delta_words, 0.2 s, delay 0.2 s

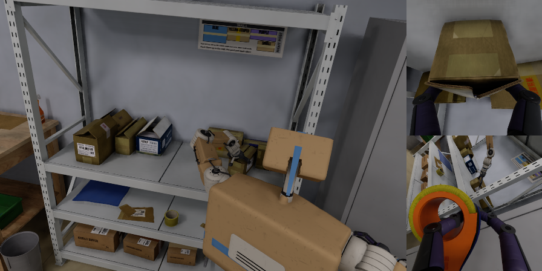R 687 872 923, -55 10 83, 38 -86 35, 20, tips 0 -22 145, 0 14 146. L 288 884 1544, 34 71 61, -88 1 48, 97, tips 0 58 146, 0 -56 147. Base. Camera 976, 3 43 90, 100 -7 0

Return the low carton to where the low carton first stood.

R up 1 close 15t500527488i500462476 L right 2 up 1 away 11 tipaway 0 close 14t500482500i500528499 B500500500
